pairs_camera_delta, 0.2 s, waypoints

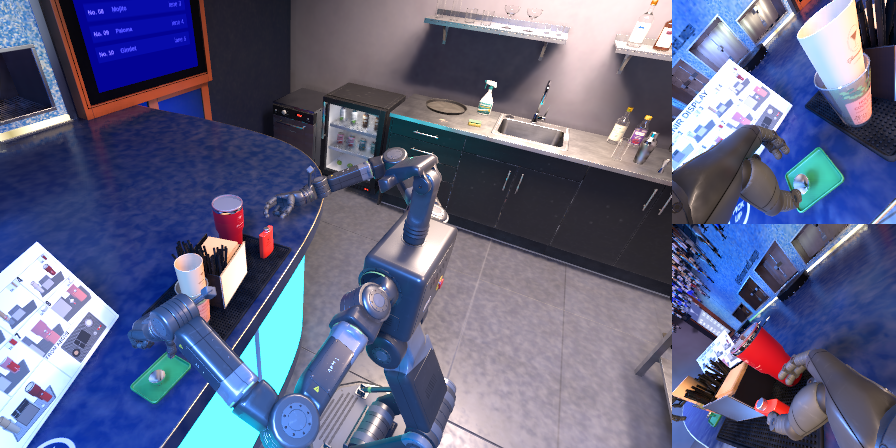R -221 -35 1404, -32 70 -64, -94 -16 30, 47, tips 15 16 124, 23 77 125, 6 77 125, -10 40 66, -21 39 59. L -418 292 928, -11 81 58, 84 39 -38, 52, tips 15 -14 125, 24 -80 125, 7 -80 125, -10 -40 66, -21 -39 60. Base. Camera 948, 7 -80 -59

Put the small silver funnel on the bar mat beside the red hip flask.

R: position x=+0 y=+0 z=+0 rotation rx=-0.1 ry=+0.0 rz=+0.0 grip=+1 thumb thumb_x=+0 thumb_y=+0 thumb_z=+0 index index_x=+0 index_y=+0 index_z=+0 middle middle_x=+0 middle_y=+1 middle_z=+0 ring ring_x=+0 ring_y=+0 ring_z=+0 little little_x=+0 little_y=+0 little_z=-1 | L: position x=-20 y=+31 z=+8 rotation rx=+1.0 ry=-2.1 rz=-3.7 grip=-1 thumb thumb_x=+0 thumb_y=+0 thumb_z=+0 index index_x=+0 index_y=+0 index_z=+0 middle middle_x=+0 middle_y=+0 middle_z=+0 ring ring_x=-1 ring_y=+0 ring_z=+0 little little_x=+0 little_y=+0 little_z=+0 | base forward=+0 left=+0 turn_left=+0.0
